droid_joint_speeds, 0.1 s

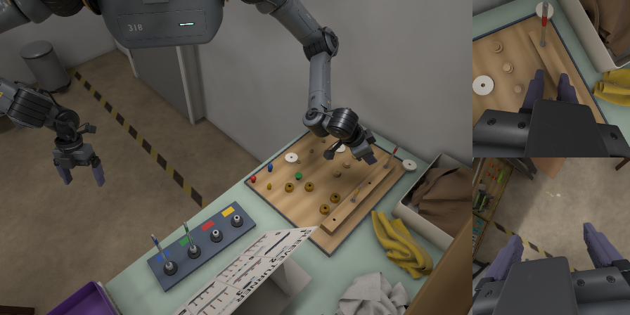R joints 56 72 -93 134 -62 -45 151, 303 -301 893, 25 -5 -97, -18 -98 0, 94. L joints -19 44 -8 106 69 -92 43, 305 593 886, 0 63 -78, 100 0 0, 24. Torso joints 495. Base. Camera 874 127 1632, -63 4 -77, 9 100 -2

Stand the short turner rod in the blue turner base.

[0.00, 0.01, 0.00, 0.00, 0.01, 0.00, -0.01, 0.00, 0.14, -0.52, 0.64, -0.42, -0.17, 0.29, -0.39, 0.74, 0.001, 0.000, 0.000, 0.00]
